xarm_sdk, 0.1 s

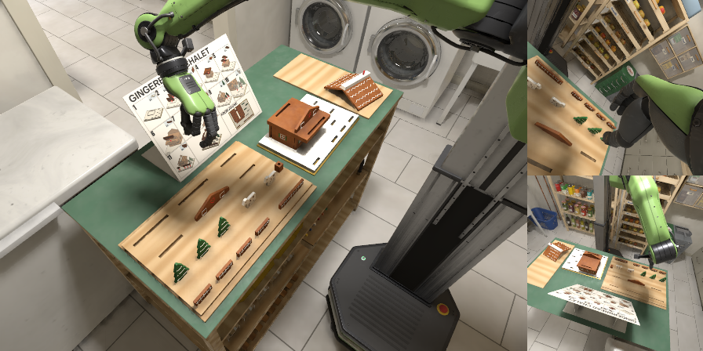R 387 -582 307, 28 0 -96, -2 100 -1, 40, tips 15 20 124, 24 74 125, 6 74 125, -10 41 66. Base. Camera 712 -127 836, -48 -39 -78, -62 78 -1
arm.set_servo_cartesian([387.4, -582.3, 307.3, -179.6, 16.1, -178.7])
arm.set_gripper_position(350)
arm.move_thumb(15.3, 19.5, 124.2)
arm.move_index(23.5, 73.9, 125.3)
arm.move_middle(6.1, 74.2, 125.0)
arm.move_ring(-10.1, 40.6, 65.8)
base.move(0.0, 0.0, 0.0)

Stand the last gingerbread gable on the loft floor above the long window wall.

arm.set_servo_cartesian([388.2, -583.5, 284.6, -179.9, 16.0, -178.7])
arm.set_gripper_position(348)
arm.move_thumb(15.2, 19.7, 124.2)
arm.move_middle(6.0, 74.3, 125.0)
arm.move_ring(-10.1, 40.8, 65.3)
